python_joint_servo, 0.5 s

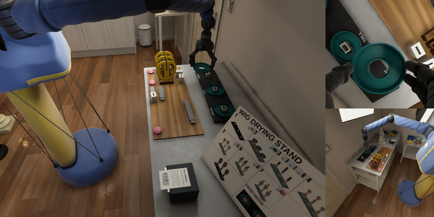R joints 101 28 -116 70 -74 16 7, 945 -278 959, -1 0 -100, -57 82 0, 106, tips 0 -67 177, 15 62 178, -15 62 178. Torso joints 739. Base. Camera 335 -1175 1556, 25 69 -68, 93 -37 -2
arm.servo_j([1.764, 0.496, -2.031, 1.221, -1.287, 0.283, 0.116])
arm.gripper.move(0.106)
arm.move_thumb(0.000, -0.067, 0.177)
arm.move_index(0.015, 0.062, 0.178)
arm.move_middle(-0.015, 0.062, 0.178)
torso.move(0.739)
base.move(0.000, 0.000, 0.000)

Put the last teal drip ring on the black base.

arm.servo_j([1.668, 0.239, -2.125, 0.728, -1.271, 0.440, -0.078])
arm.gripper.move(0.092)
arm.move_thumb(0.000, -0.052, 0.177)
arm.move_index(0.015, 0.050, 0.178)
arm.move_middle(-0.015, 0.051, 0.178)
torso.move(0.737)
